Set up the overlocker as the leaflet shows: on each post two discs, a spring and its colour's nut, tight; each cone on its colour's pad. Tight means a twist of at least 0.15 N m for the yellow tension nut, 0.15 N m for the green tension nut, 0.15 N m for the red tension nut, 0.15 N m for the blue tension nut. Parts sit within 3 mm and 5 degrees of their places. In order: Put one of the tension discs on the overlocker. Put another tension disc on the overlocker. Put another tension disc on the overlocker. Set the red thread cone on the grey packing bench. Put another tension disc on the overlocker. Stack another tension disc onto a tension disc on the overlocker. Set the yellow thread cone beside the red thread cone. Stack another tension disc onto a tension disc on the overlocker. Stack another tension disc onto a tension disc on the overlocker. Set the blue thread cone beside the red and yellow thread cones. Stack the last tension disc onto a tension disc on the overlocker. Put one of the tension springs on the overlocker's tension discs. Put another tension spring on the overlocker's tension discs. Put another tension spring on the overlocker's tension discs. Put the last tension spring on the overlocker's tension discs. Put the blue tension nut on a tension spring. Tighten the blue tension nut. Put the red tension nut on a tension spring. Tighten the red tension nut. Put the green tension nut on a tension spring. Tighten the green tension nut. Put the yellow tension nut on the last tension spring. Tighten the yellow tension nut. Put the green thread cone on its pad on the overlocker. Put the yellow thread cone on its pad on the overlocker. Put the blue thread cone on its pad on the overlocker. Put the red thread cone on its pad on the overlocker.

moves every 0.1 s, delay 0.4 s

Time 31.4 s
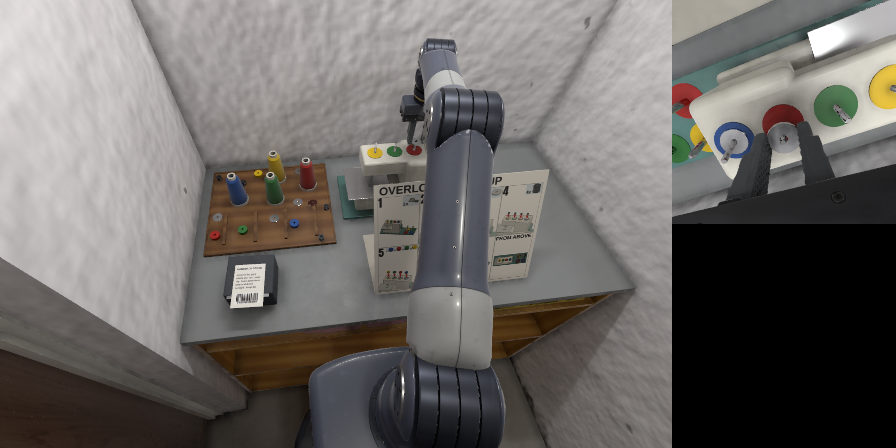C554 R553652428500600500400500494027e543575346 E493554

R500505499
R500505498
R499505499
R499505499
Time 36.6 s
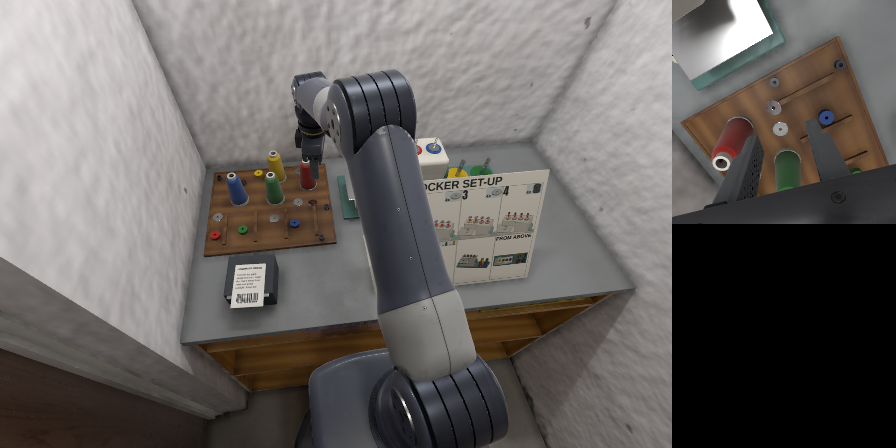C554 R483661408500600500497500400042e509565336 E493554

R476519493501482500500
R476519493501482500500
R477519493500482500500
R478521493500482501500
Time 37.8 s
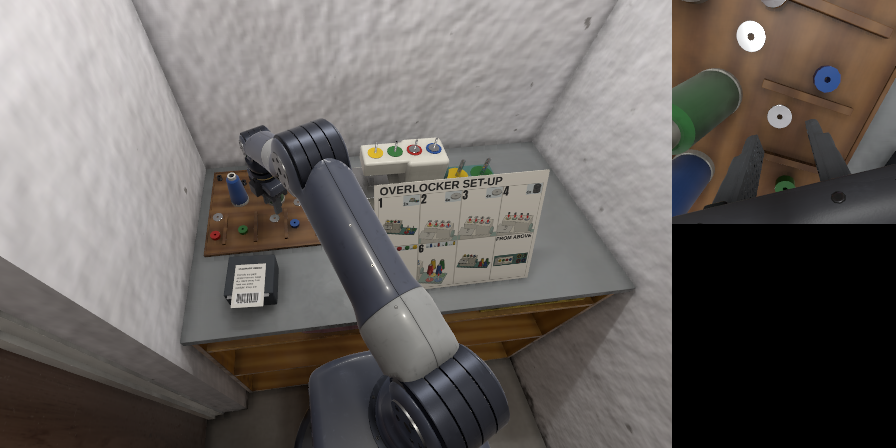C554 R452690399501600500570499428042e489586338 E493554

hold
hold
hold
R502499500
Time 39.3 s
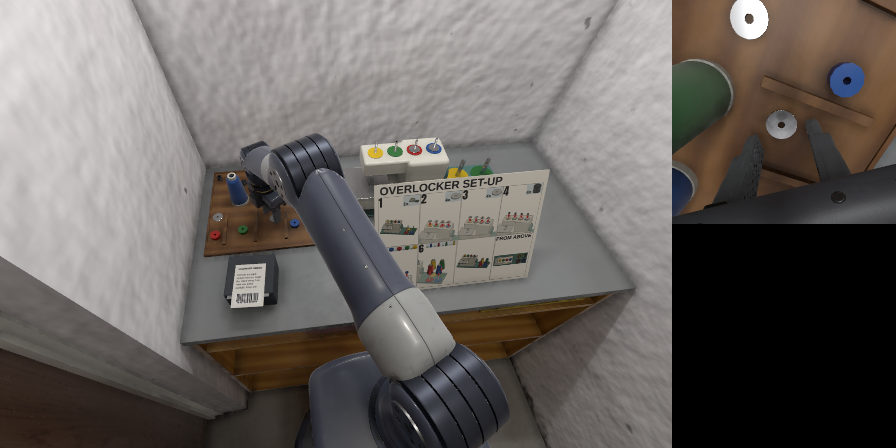C554 R450700399500600500572500430042e487592340 E493554

R501500499500500500460
R501500499500500500460
hold
hold
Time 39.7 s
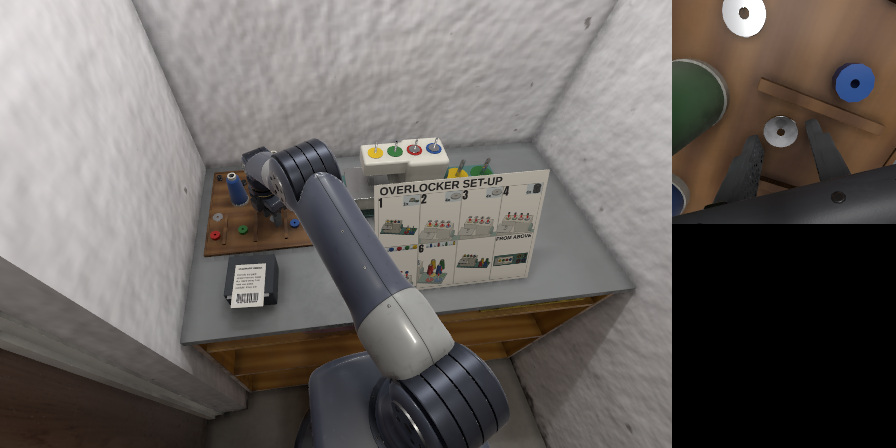C554 R450703399500600500572500430041e487595340 E493554

hold
hold
R501492499
R502483500500501500500
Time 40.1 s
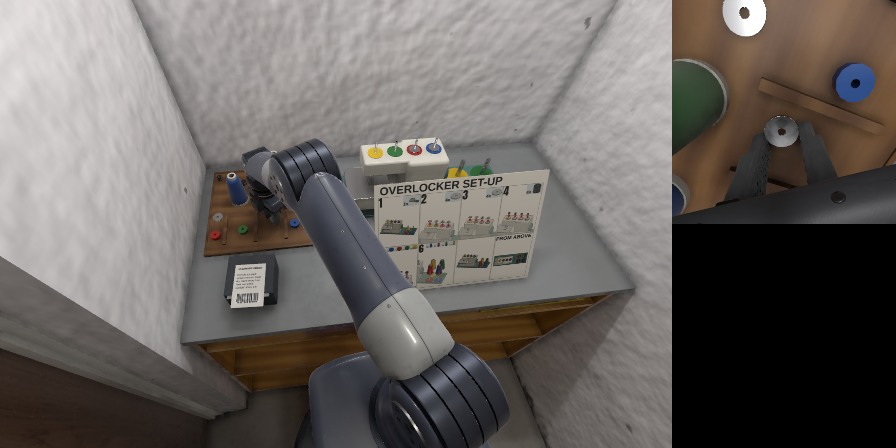C554 R450703399500600500572500430029e487595340 E493554

R508472502500503500500
R515467503500506500500
R521467505500511500500
R524470506500516500500
R526472508500518500500
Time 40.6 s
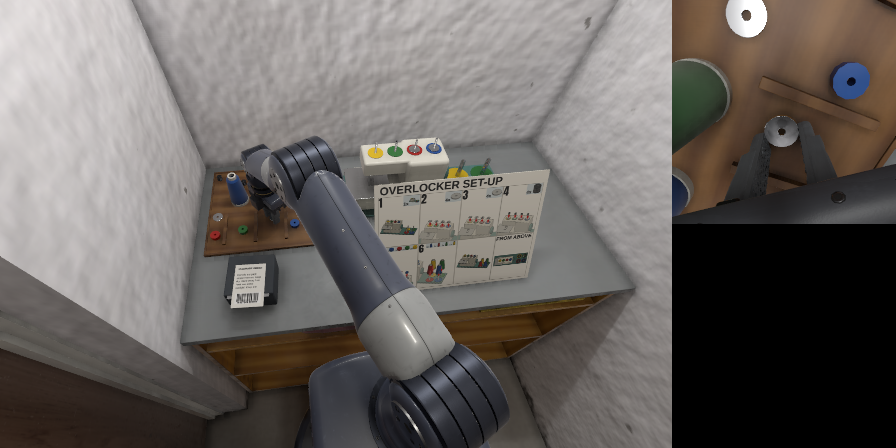C554 R450700399500600500571500430029e487592340 E493554

R526472508500518500500
R528474508499517500500
R529475508500517500500
R529476509500518500500
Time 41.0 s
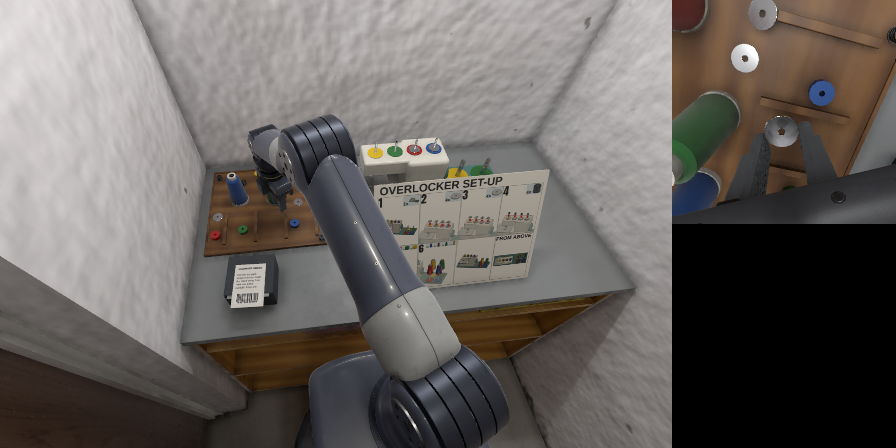C554 R458686401500600500559500419029e493581339 E493554

R529476508500518500500
R528478508500517500500
R528479508500517500500
R529479509500518500500
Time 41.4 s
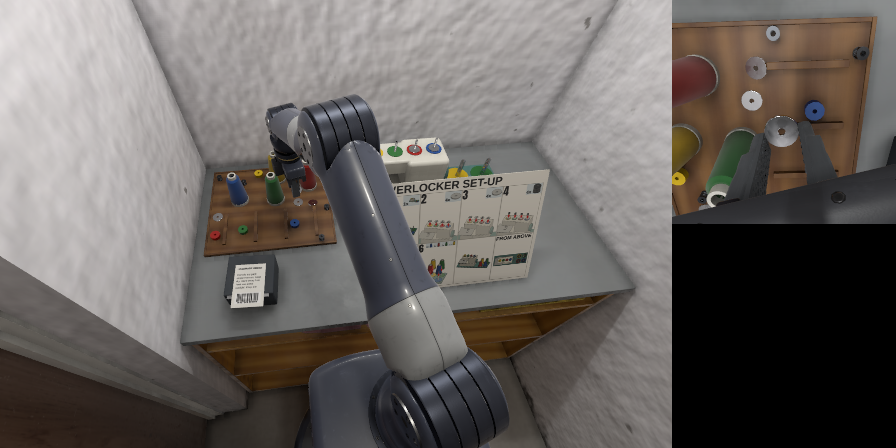C554 R470675405500600500535500406029e500574338 E493554

R529480509500518500500
R529480509500517500500
R529480508500517499500
R530480508500518499500
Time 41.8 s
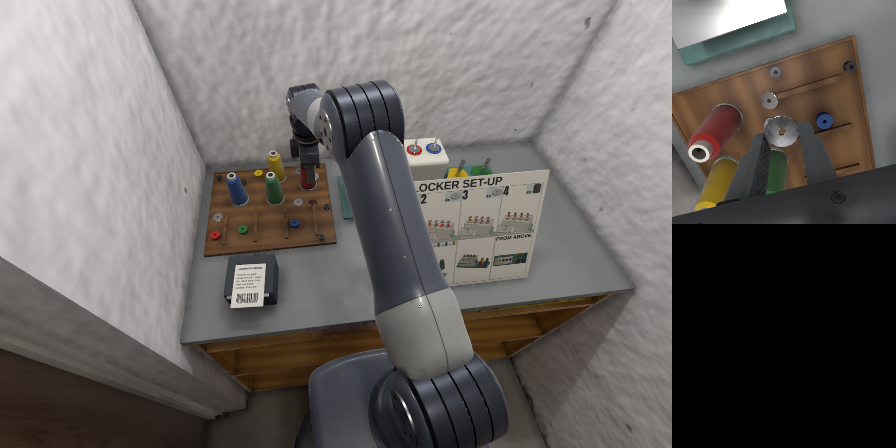C554 R482665409500600500509500400029e508568338 E493554

R531482508500518500500
R531482509500517500500
R531482509500517500500
R531483508500518500500
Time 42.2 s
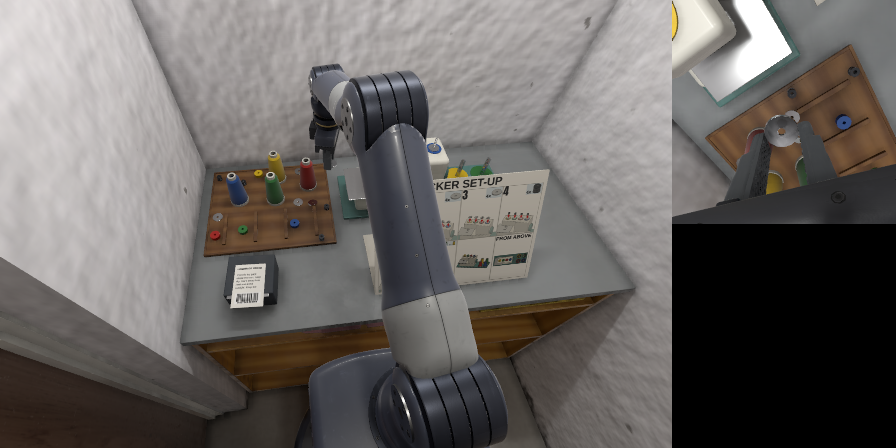C554 R495657414500600500482500402029e515565338 E493554

R532483508500518500500
R532483509500518500500
R532485510500517500500
R534489510500517500500
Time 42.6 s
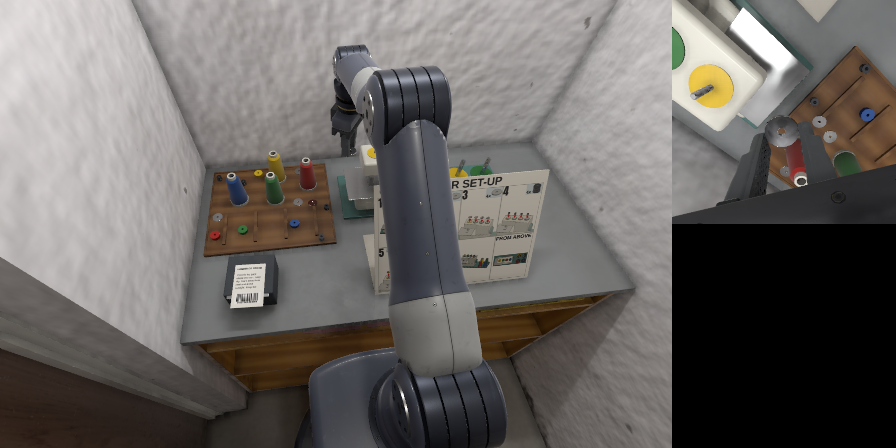C554 R508649418500600500456500410029e521564339 E493554

R535493510500517500500
R535502510500516500500
R531511509500512500500
R519516505500507499500
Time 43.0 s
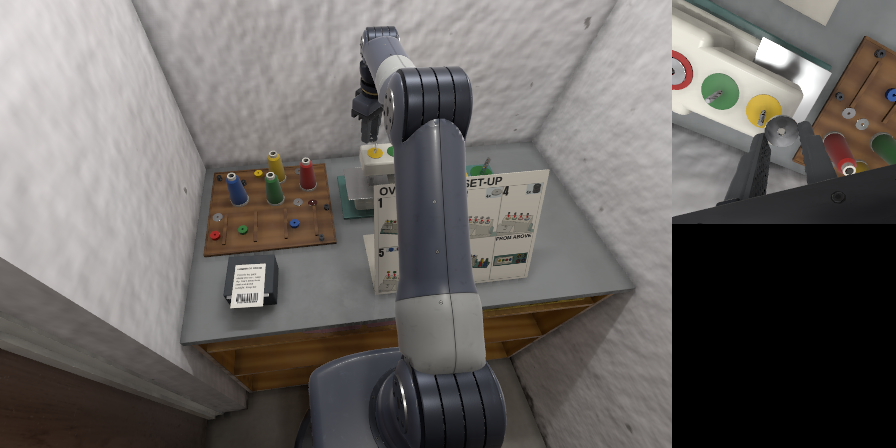C554 R522642422500600500433500426029e528565340 E493554

R508516502
R501509500501500500500
R500503499
hold
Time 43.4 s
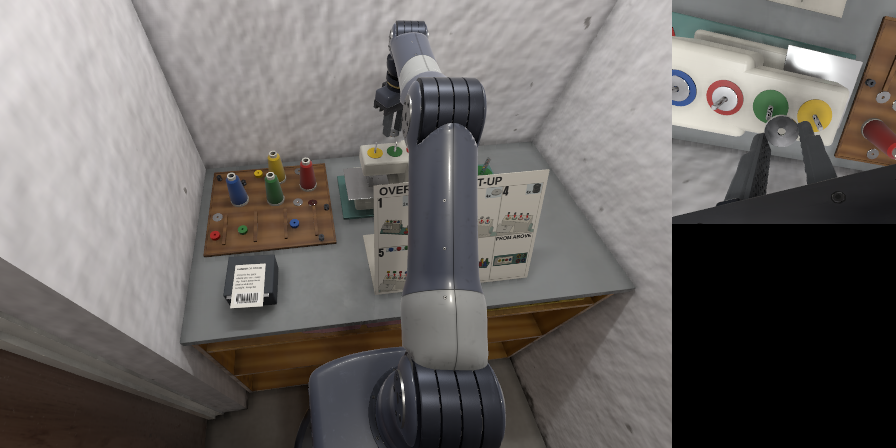C554 R536643427499600499418499443028e535571344 E493554

hold
hold
hold
R499499499
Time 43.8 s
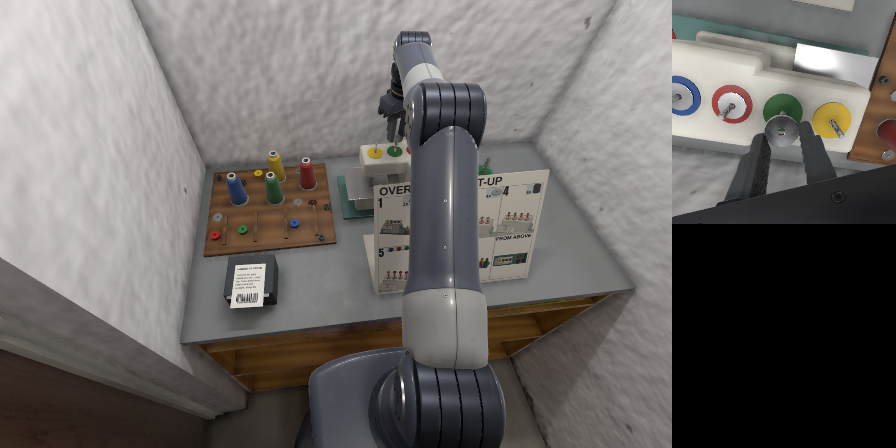C554 R538648428500600500417500445028e536572345 E493554

hold
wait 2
R500501499
R501503498
R501504498
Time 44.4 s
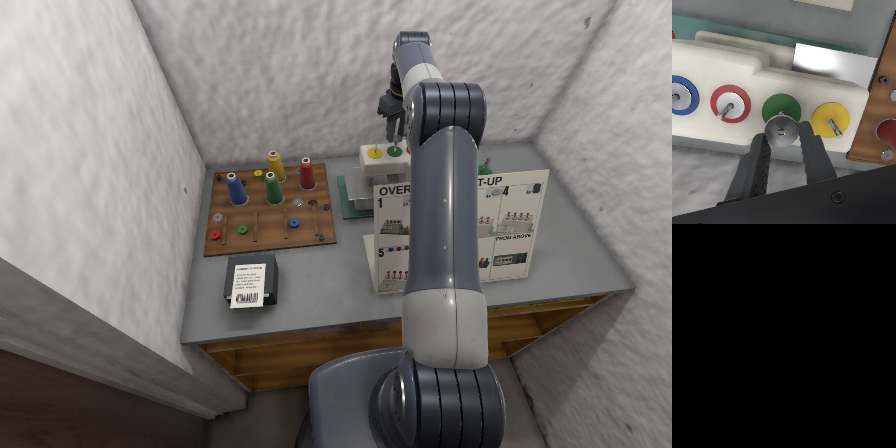C554 R538648428500600500417500445028e536572345 E493554

hold
R501501499
R500500500
hold
R499500499
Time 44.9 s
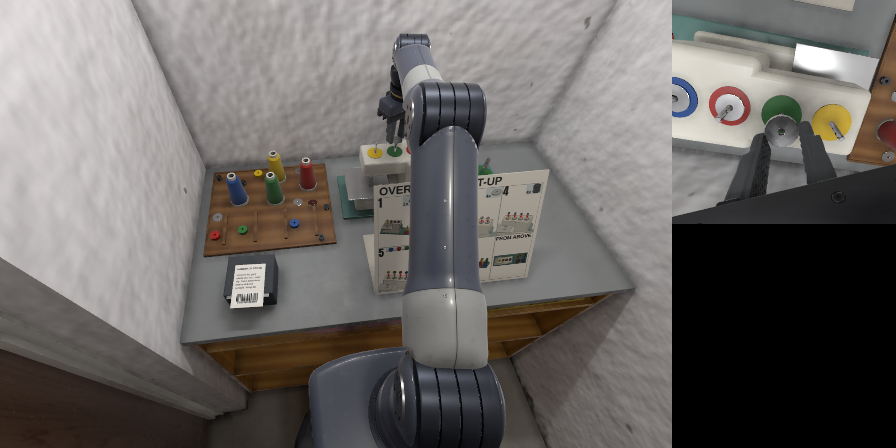C554 R538649428500600500417500445028e536572345 E493554

hold
R500499498
R500500498
R501503499
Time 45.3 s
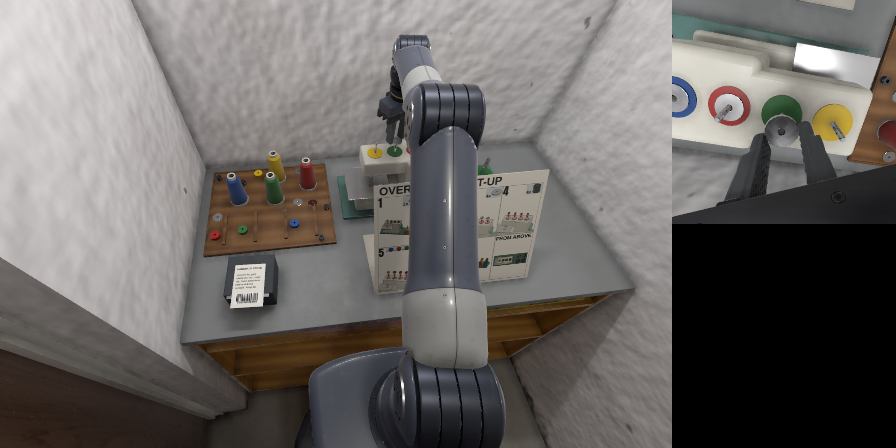C554 R538650428500600500417500445028e536573345 E493554

R501505499
R501505500
R500505499
R500505499
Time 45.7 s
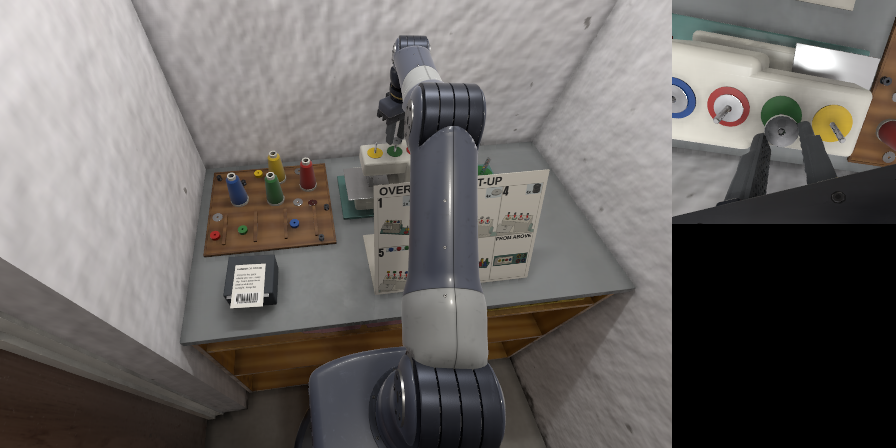C554 R538650428500600500417500445028e536572345 E493554

R500505499
R500505499
R500505498
R500505499
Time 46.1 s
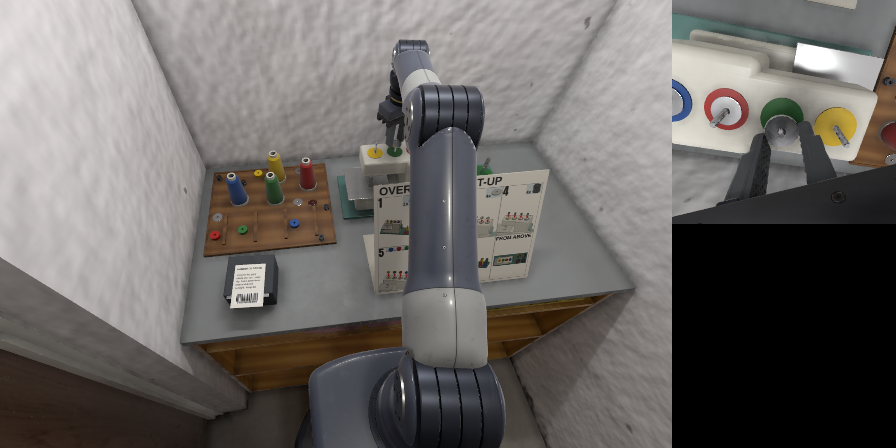C554 R538652428500600500417500445028e536574345 E493554

R501504499
R501504499
R501504499
R500505499
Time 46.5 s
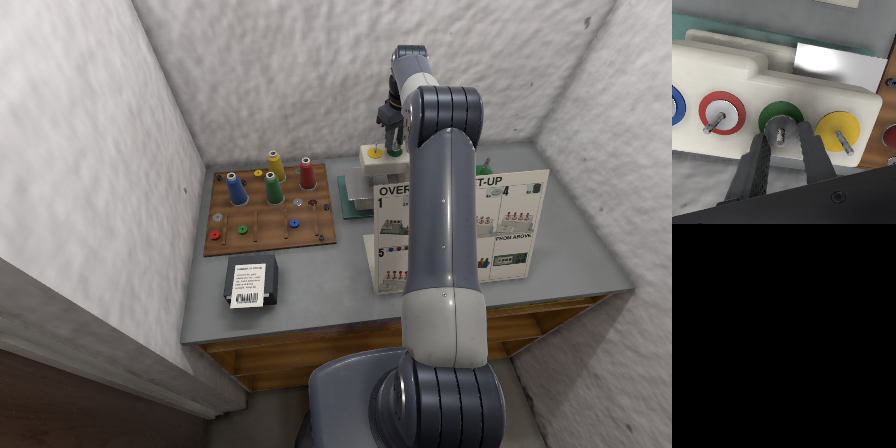C554 R538655428500600500417500445028e536574346 E493554

R500504499
hold
hold
R500500499500500500514
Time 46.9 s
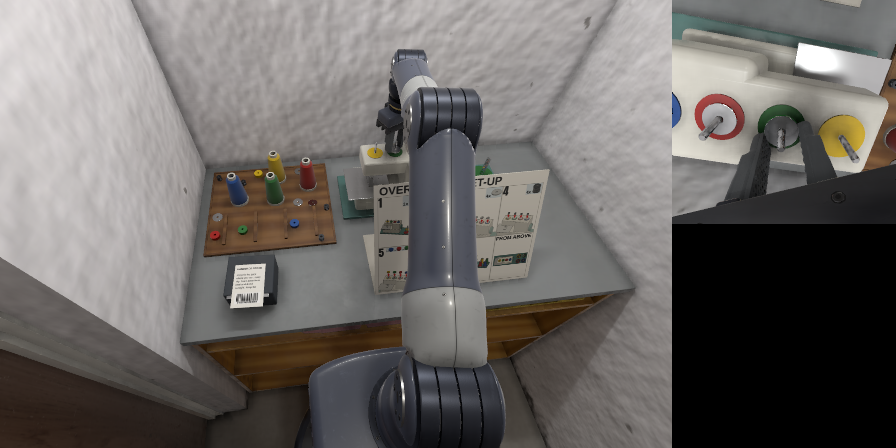C554 R538657428500600500417500445028e536575346 E493554

hold
hold
hold
hold
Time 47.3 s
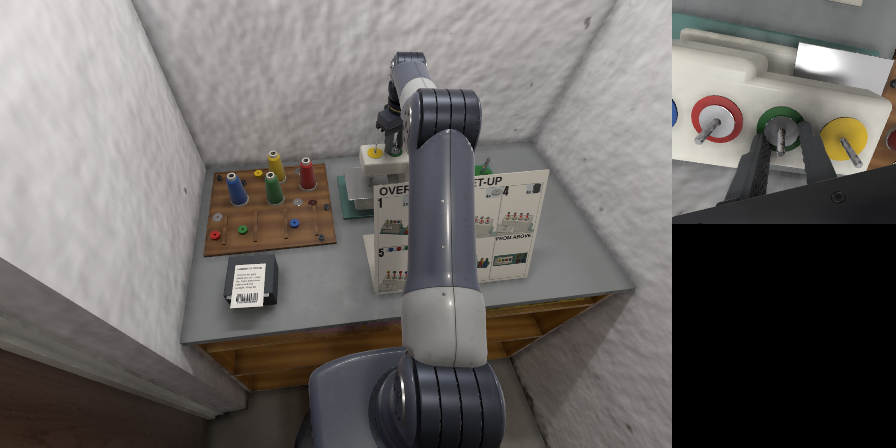C554 R538658428500600500417500445028e536576346 E493554

hold
R500492499
R498483499
R489473501501501500500
R478469502502502501515
